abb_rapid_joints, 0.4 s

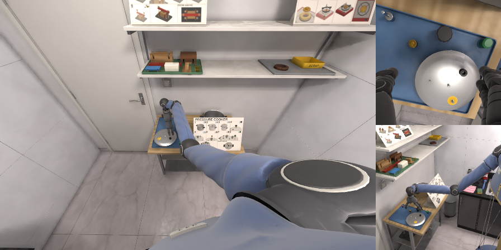R joints 45 -1 16 52 -68 -108 -108, 953 -255 120, -4 -7 -100, -96 27 2, 152, tips 0 -92 176, 15 91 178, -15 91 178. Torso joints 934. Base. Head -26 44. Camera 133 -40 953, 64 -31 -70, -44 -90 0
MoveAbsJ [44.5,-1.4,16.4,52.3,-68.3,-107.9,-107.9], vmax, fine, tool0;
g_MoveTo 152.3;
Set_thumb [0.0,-91.7,176.3];
Set_index [15.2,90.8,177.9];
Set_middle [-15.2,90.9,177.8];
Set_torso [933.7];
Set_base [0.0,0.0,0.0];
Set_head [-25.9,44.1];

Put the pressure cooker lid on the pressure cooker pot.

MoveAbsJ [47.8,-2.6,13.2,44.3,-71.0,-107.3,-131.7], vmax, fine, tool0;
Set_thumb [0.0,-92.7,176.2];
Set_index [15.2,90.4,177.9];
Set_middle [-15.2,90.8,177.8];
Set_head [-25.8,44.0];
